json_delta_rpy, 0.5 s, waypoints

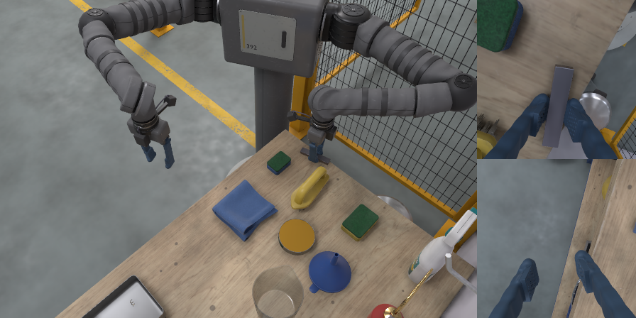R 569 -175 170, -1 0 -100, 9 100 0, 45. L 314 232 16, 0 0 -100, -98 21 0, 19. Camera 1100 289 1086, -53 -22 -82, -33 94 -5

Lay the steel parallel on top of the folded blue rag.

{"right": {"position": {"x": 0.0, "y": 0.3, "z": -0.2}, "rotation": {"roll": -0.1, "pitch": 0.0, "yaw": 0.0}}, "left": {"position": {"x": 11.7, "y": -14.8, "z": 43.5}, "rotation": {"roll": 0.1, "pitch": 0.0, "yaw": 0.1}, "grip": 0.01}}
